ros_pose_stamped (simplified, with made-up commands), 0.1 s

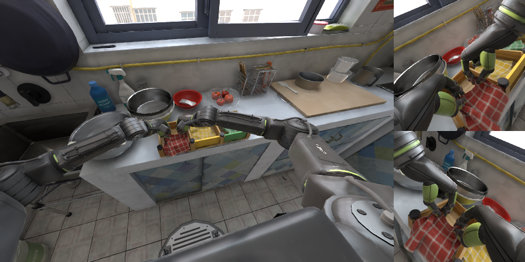R 543 -60 104, 4 24 -97, 93 34 12, 0, tips 17 47 121, 23 59 125, 8 57 125, -10 43 56, -22 42 51. L 544 14 102, 2 -24 -97, -92 37 -11, 0, tips 19 -44 122, 24 -60 126, 7 -56 125, -10 -43 56, -22 -42 51. Base. Head -15 48. Camera 100 -21 605, 64 -17 -74, -26 -97 0
right_pose: {position: {x: 0.5434, y: -0.0603, z: 0.1037}, orientation: {x: -0.563, y: -0.817, z: -0.111, w: 0.055}}
right_gripper: {position: 0.0000}
right_thumb: {thumb_x: 0.0173, thumb_y: 0.0468, thumb_z: 0.1212}
right_index: {index_x: 0.0232, index_y: 0.0588, index_z: 0.1255}
right_middle: {middle_x: 0.0084, middle_y: 0.0572, middle_z: 0.1246}
right_ring: {ring_x: -0.0102, ring_y: 0.0432, ring_z: 0.0561}
right_little: {little_x: -0.0217, little_y: 0.0417, little_z: 0.0508}
left_pose: {position: {x: 0.5441, y: 0.0138, z: 0.1020}, orientation: {x: 0.549, y: -0.827, z: 0.108, w: 0.057}}
left_gripper: {position: 0.0000}
left_thumb: {thumb_x: 0.0190, thumb_y: -0.0439, thumb_z: 0.1221}
left_index: {index_x: 0.0240, index_y: -0.0597, index_z: 0.1259}
left_middle: {middle_x: 0.0072, middle_y: -0.0556, middle_z: 0.1246}
left_ring: {ring_x: -0.0104, ring_y: -0.0429, ring_z: 0.0557}
left_little: {little_x: -0.0220, little_y: -0.0420, little_z: 0.0508}
base: {forward: 0.0000, left: 0.0000, turn_left: 0.000}
head: {pan: -0.262, tilt: 0.837}

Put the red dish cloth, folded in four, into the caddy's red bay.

right_pose: {position: {x: 0.5573, y: -0.0607, z: 0.0965}, orientation: {x: -0.563, y: -0.817, z: -0.112, w: 0.054}}
right_thumb: {thumb_x: 0.0190, thumb_y: 0.0709, thumb_z: 0.1079}
right_index: {index_x: 0.0202, index_y: 0.0409, index_z: 0.1175}
right_middle: {middle_x: 0.0054, middle_y: 0.0421, middle_z: 0.1164}
right_ring: {ring_x: -0.0104, ring_y: 0.0435, ring_z: 0.0559}
right_little: {little_x: -0.0213, little_y: 0.0417, little_z: 0.0508}
left_pose: {position: {x: 0.5587, y: 0.0141, z: 0.0952}, orientation: {x: 0.550, y: -0.826, z: 0.108, w: 0.056}}
left_thumb: {thumb_x: 0.0195, thumb_y: -0.0706, thumb_z: 0.1079}
left_index: {index_x: 0.0204, index_y: -0.0405, index_z: 0.1175}
left_middle: {middle_x: 0.0051, middle_y: -0.0410, middle_z: 0.1165}
left_ring: {ring_x: -0.0106, ring_y: -0.0432, ring_z: 0.0556}
left_little: {little_x: -0.0214, little_y: -0.0415, little_z: 0.0510}
base: {forward: 0.0001, left: 0.0002, turn_left: 0.000}
head: {pan: -0.264, tilt: 0.837}
